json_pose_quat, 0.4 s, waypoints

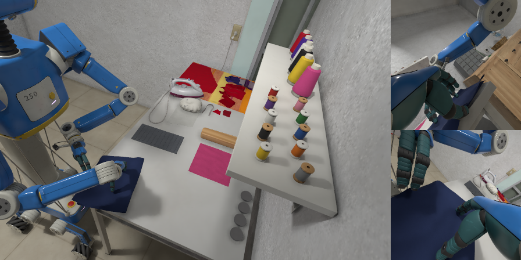R 473 -53 21, -1 -1 -100, -16 99 -1, 96, tips 15 -11 123, 21 104 125, 4 104 125. L 334 -81 38, 58 -40 -71, -58 40 -71, 50, tips 15 -14 124, 21 -79 125, 4 -80 125. Base. Camera 844 -543 917, -10 73 -68, 94 29 16
{"right": {"position": [0.473, -0.053, 0.021], "rotation": [0.003, 0.082, -0.997, 0.003], "gripper": 0.096, "thumb": [0.015, -0.011, 0.123], "index": [0.021, 0.104, 0.125], "middle": [0.004, 0.104, 0.125]}, "left": {"position": [0.334, -0.081, 0.038], "rotation": [0.178, -0.431, 0.817, -0.340], "gripper": 0.050, "thumb": [0.015, -0.014, 0.124], "index": [0.021, -0.079, 0.125], "middle": [0.004, -0.080, 0.125]}, "base": [0.000, 0.000, 0.000]}

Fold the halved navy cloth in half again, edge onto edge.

{"right": {"position": [0.473, -0.052, 0.014], "rotation": [0.003, 0.076, -0.997, 0.003], "thumb": [0.015, -0.012, 0.123]}, "left": {"position": [0.357, -0.080, 0.035], "gripper": 0.051, "thumb": [0.015, -0.014, 0.125]}, "base": [0.000, 0.000, -0.001]}
